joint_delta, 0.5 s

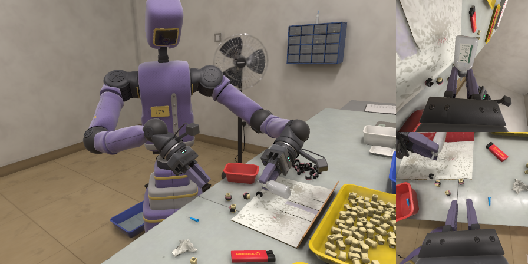R joints 62 17 -59 95 -135 57 11, 464 80 817, 48 62 -63, 79 -61 1, 17. L joints 43 44 -14 75 94 -65 -149, 502 228 817, 55 -67 -50, 29 -41 87, 16. Torso joints 230. Camera 1081 12 1139, -95 9 -30, 11 99 -4

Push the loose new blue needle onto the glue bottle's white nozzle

R479535532381557359393504 L500500501499501500499484
